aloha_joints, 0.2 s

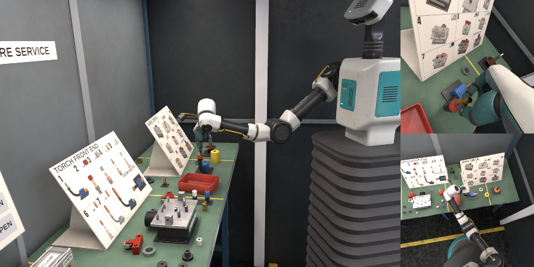R joints 47 -4 62 -42 -104 78, 579 -300 151, 0 0 -100, 5 -100 0, 3, tips 16 34 125, 16 59 126, 7 45 63, -10 42 56, -22 42 51. Torso joints 456. Base. Camera 775 1044 600, -14 -95 -27, -99 16 -4
[0.814, -0.072, 1.077, -0.725, -1.817, 1.359, 0.03, 0.016, 0.034, 0.125, 0.016, 0.059, 0.126, 0.007, 0.045, 0.063, -0.010, 0.042, 0.056, -0.022, 0.042, 0.051, 0.456, 0.000, 0.000, 0.000]

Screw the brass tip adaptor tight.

[0.787, -0.069, 1.130, -0.714, -1.785, 1.272, 0.06, 0.016, 0.031, 0.125, 0.015, 0.062, 0.126, 0.007, 0.044, 0.063, -0.010, 0.043, 0.056, -0.022, 0.042, 0.051, 0.456, 0.000, 0.000, 0.000]
